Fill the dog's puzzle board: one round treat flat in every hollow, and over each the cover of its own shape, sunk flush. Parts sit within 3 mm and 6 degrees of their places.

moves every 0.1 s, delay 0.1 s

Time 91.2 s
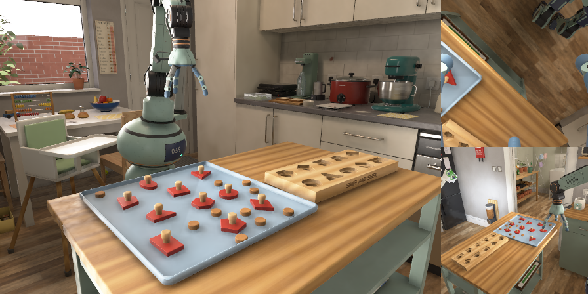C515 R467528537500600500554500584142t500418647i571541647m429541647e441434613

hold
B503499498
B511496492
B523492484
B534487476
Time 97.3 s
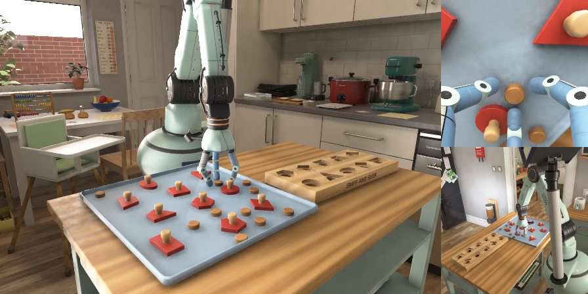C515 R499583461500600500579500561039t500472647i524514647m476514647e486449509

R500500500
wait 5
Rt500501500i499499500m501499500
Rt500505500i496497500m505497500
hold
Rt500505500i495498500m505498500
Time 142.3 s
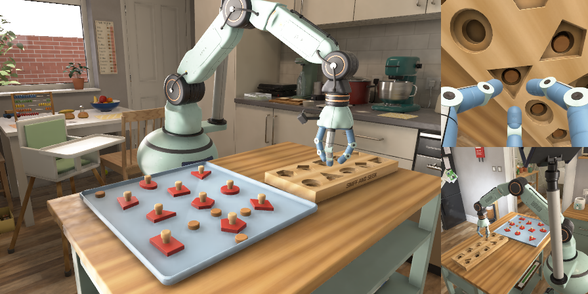C515 R576567458501600500552499585032t500476646i521512646m479512646e518464509

R458499471500511501500
R458499470500511501500
R458500471499511500500
R459499473499511500500
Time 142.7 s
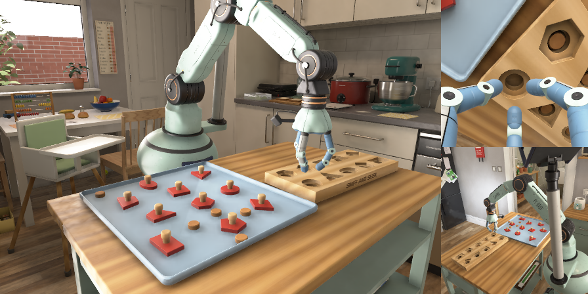C515 R557567445500600501566499575032t500476646i521512646m479512646e509462504

R458499472500512501500
R458501470500512501500
R458502469500511500500
R457500469500511500500
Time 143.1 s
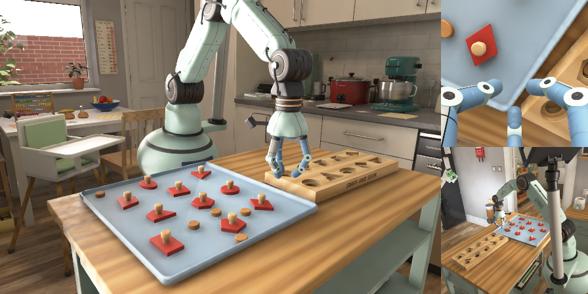C515 R538567433500600500578500562032t500476646i521512646m479512646e501462499

R457501471500511501500
R461504473499510501500
R470511479499507500500
R482519487500504500500
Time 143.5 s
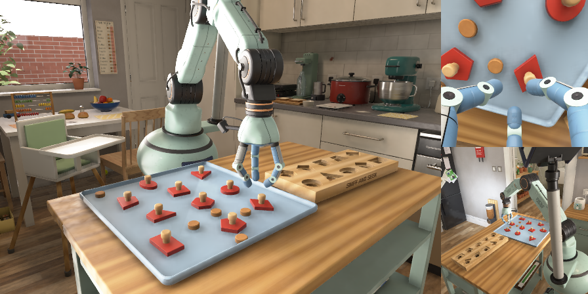C515 R520568420500600500587500549032t500476646i521512646m479512646e494464492

R492521494500502501500
R498517498
R501510500
hold
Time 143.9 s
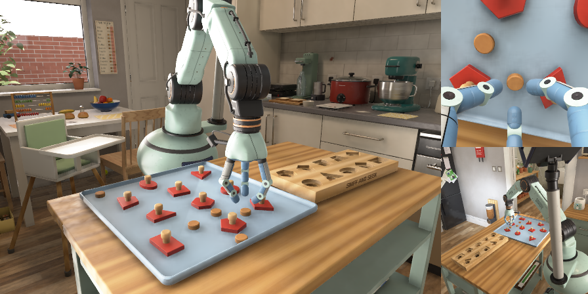C515 R515576416500600500589500546032t500476646i521512646m479512646e493469488

hold
R500500500
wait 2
R500504499
R500509499
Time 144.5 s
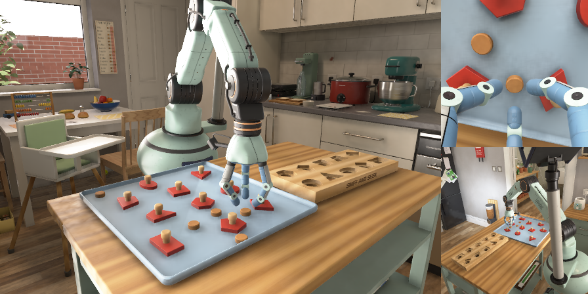C515 R515577416500600500589500546032t500476646i521512646m479512646e493469488

R500511500
R499511500
R500509500
R501507500
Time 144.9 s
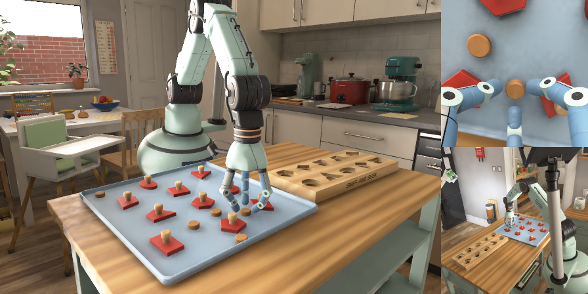C515 R515581416500600500589500546032t500476646i521512646m479512646e494471486

R501504499
R501502499
R500501500
hold
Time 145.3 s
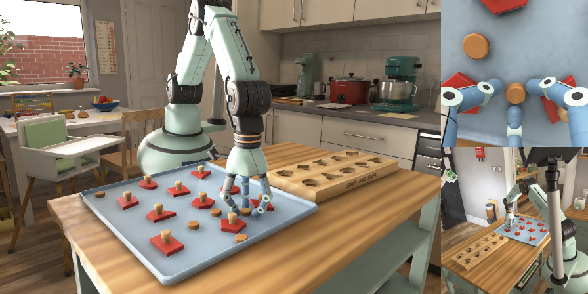C515 R516583416500600500589500546032t500476646i521512646m479512646e494473485

R500500500
hold
Rt500504500i497498500m504498500
hold
Rt500504500i497498500m504498500
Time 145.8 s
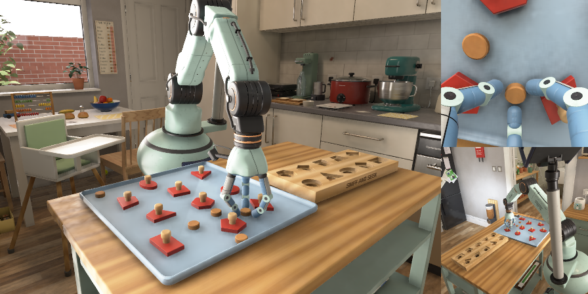C515 R516583416500600500589500546027t500479646i519511646m481511646e494473485

Rt500504500i497498500m504498500
Rt500504500i497498500m504498500
Rt500502500i496498500m504498500
Rt500502499i497499499m503498499
Rt500505497i493496496m507496496
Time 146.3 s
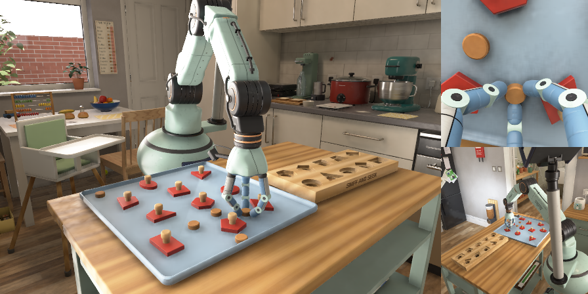C515 R516583416500600500589500546022t500481647i517510647m484509647e494473485

Rt500508496i489494494m511493494
Rm510494494
Ri490495495
hold
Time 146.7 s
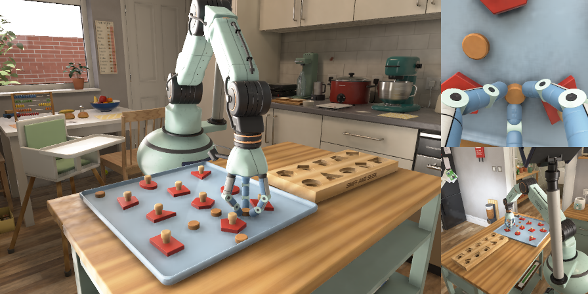C515 R516583416500600500589500546020t500482646i516509646m485508646e494473485

hold
R500495500
R501488499
R501480500
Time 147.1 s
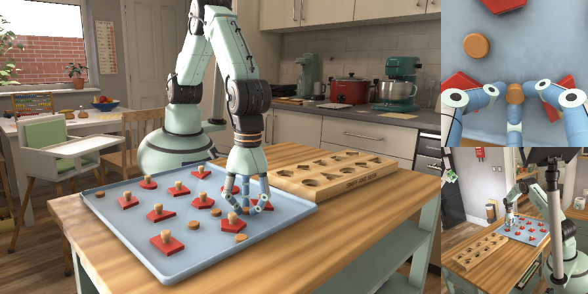C515 R516582416500600500589500546020t500482646i516509646m485508646e494472485

R502475503
R510472512
R519473521
R526482530
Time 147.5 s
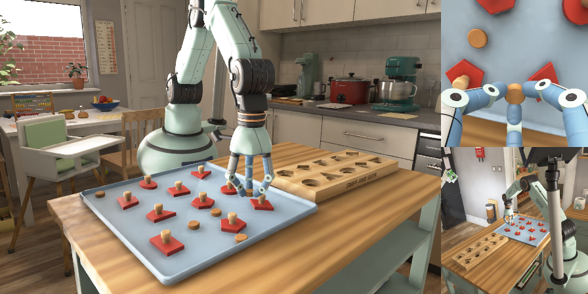C515 R520570421500600500589500546020t500482646i516509646m485508646e494464492

R531490535
R533496537i491494496
R534499537
R535500537
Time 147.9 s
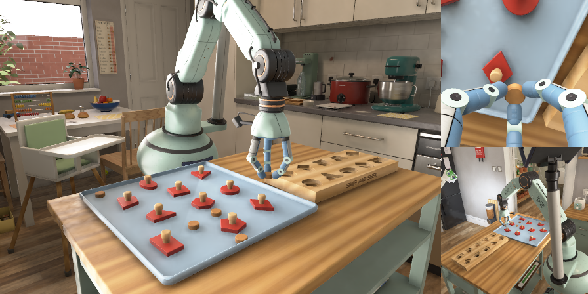C515 R532567435500600500589501546020t500482646i516509646m485508646e498459500

R535499537
R535499537
R534498538
R533499538
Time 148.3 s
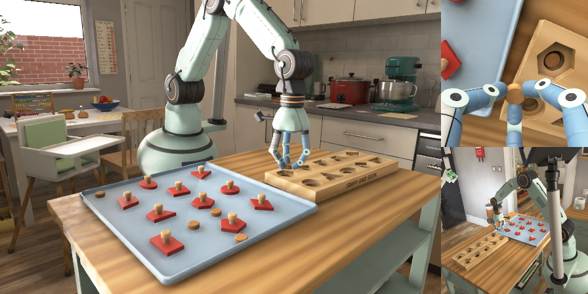C515 R550566453499600500589501546020t500482646i517509646m485509646e505455509

R532500536
R532501536
R534501536
R535501538
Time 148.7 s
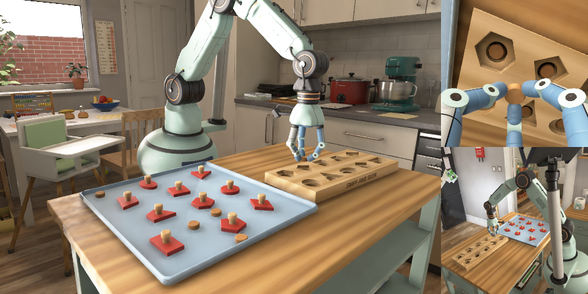C515 R562567467499600500589501546020t500482646i517509646m485508646e509454514

R534502538i490494495m509495496
R531502535
R526503531
R522506525
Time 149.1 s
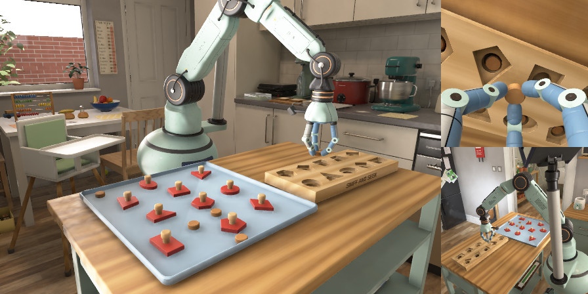C515 R576567483499600500589501546020t500482646i517509646m485509646e515455520

R517509518
R510511509
R504510502
R501506499
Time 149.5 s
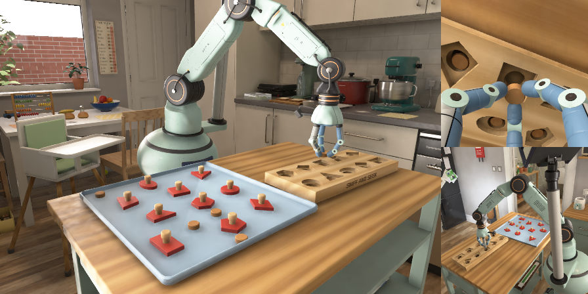C515 R583572489500600500589500546020t500482646i517509646m485509646e521458522

hold
hold
hold
R500504500
R500508500
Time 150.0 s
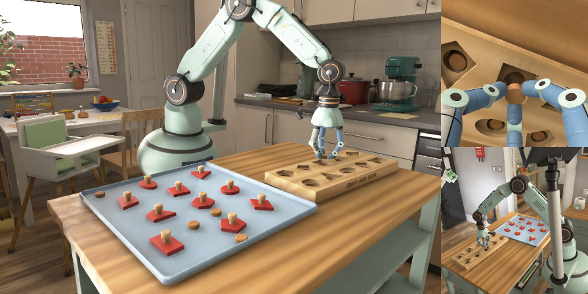C515 R583572489500600500589500546020t500482646i517509646m485509646e521458522

R500509500
R499507500
R499505500
R499503500
